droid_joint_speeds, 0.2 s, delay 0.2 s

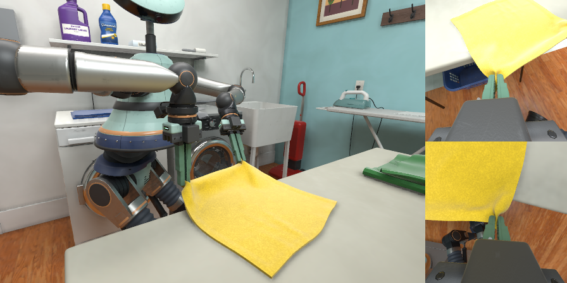R joints 57 94 -58 132 -90 88 -105, 288 -366 853, 1 -1 -100, -59 -81 1, 4. L joints 78 10 -93 105 48 -53 47, 405 -162 844, 33 -62 -71, -86 -50 3, 4. Torso joints 255. Camera 449 -823 1079, -19 95 -26, 98 20 2

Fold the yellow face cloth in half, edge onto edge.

[0.16, -0.39, 0.22, -0.62, 0.01, 0.48, -0.70, 1.00, 0.06, -0.26, 0.19, -0.49, 0.09, -0.03, 0.08, 1.00, 0.000]
